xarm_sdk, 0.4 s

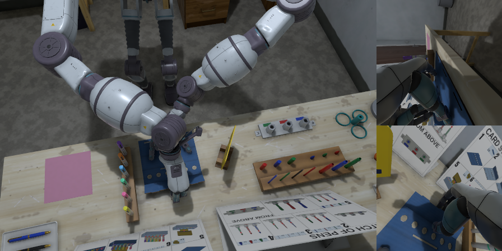R 898 167 35, -7 -15 -99, 97 20 -10, 40, tips 21 27 153, 30 88 154, 6 88 154. L 778 143 16, 80 16 -57, -19 98 0, 86, tips 21 14 152, 22 -130 152, 8 -55 93. Base. Camera 1138 203 987, -44 1 -90, 1 100 1
right.set_servo_cartesian([898.5, 166.8, 35.1, -174.1, 7.7, 102.6])
right.set_gripper_position(289)
right.move_thumb(21.2, 27.3, 152.8)
right.move_index(30.1, 88.0, 154.4)
right.move_middle(5.8, 88.2, 154.5)
left.set_servo_cartesian([777.7, 143.5, 16.3, -179.5, 55.0, -168.4])
left.set_gripper_position(613)
left.move_thumb(21.5, 14.1, 151.8)
left.move_index(21.9, -129.7, 152.4)
left.move_middle(8.3, -54.7, 92.6)
base.move(0.0, 0.0, 0.0)

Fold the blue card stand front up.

right.set_servo_cartesian([898.7, 167.0, 34.2, -174.1, 7.7, 102.6])
right.set_gripper_position(285)
right.move_thumb(21.4, 27.4, 152.8)
right.move_index(30.2, 87.6, 154.6)
right.move_middle(5.8, 87.8, 154.7)
left.set_servo_cartesian([777.9, 143.0, 1.8, -179.5, 55.0, -168.4])
left.set_gripper_position(609)
left.move_thumb(21.8, 13.5, 152.1)
left.move_index(22.0, -129.7, 152.6)
left.move_middle(8.2, -54.7, 92.5)
base.move(0.1, 0.0, 0.0)
